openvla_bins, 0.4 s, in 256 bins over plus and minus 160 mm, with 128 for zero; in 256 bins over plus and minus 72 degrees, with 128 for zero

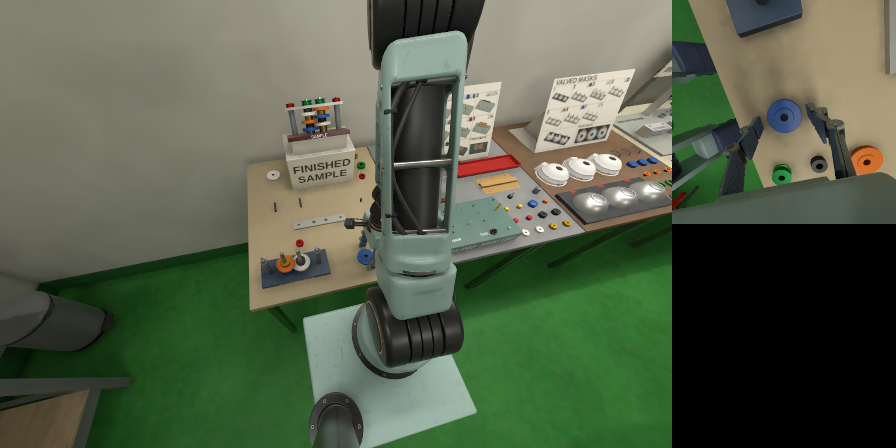R 104 102 750, -8 58 81, -23 -80 56, 77. Base. Camera 704, 0 -56 -83

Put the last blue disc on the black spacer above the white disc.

128 128 128 128 128 128 84 128 128 128
